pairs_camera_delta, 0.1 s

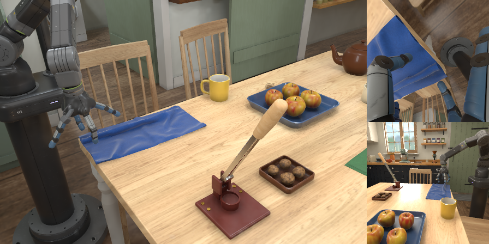R -309 33 1054, 9 81 58, -63 -40 67, 80, tips 0 -53 147, 114 0 129, 0 43 147, -114 0 129. Camera 603, -4 -86 -51

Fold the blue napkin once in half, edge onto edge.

position x=-5 y=+4 z=+9 rotation rx=+0.0 ry=+0.2 rz=+0.7 grip=-19 thumb thumb_x=+0 thumb_y=+11 thumb_z=+0 index index_x=-1 index_y=+0 index_z=+0 middle middle_x=+0 middle_y=-12 middle_z=+0 ring ring_x=+1 ring_y=+0 ring_z=+1
